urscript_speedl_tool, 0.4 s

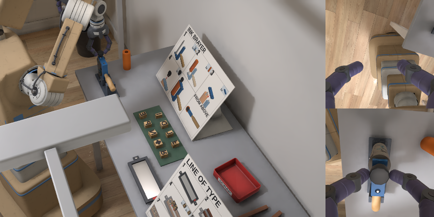R -236 1111 1348, 0 100 0, 90 0 44, 26, tips 0 -22 146, 0 21 147. L -398 1037 1492, 0 100 0, 69 0 -72, 46, tips 0 32 146, 0 -31 147. Base. Camera 1266, 3 74 68, 100 -4 0

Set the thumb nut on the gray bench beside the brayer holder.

speedl(in_tool([0.000, 0.000, 0.000, 0.00, 0.00, 0.00]), a=5) # right
rq_move(180) # right
set_thumb([0.000, -0.010, 0.000]) # right
set_index([0.000, 0.012, 0.000]) # right
speedl(in_tool([0.000, 0.000, 0.000, 0.00, 0.00, 0.00]), a=5) # left
rq_move(161) # left
set_thumb([0.000, 0.000, 0.000]) # left
set_index([0.000, 0.000, 0.000]) # left
set_base([0.000, 0.000, 0.000])
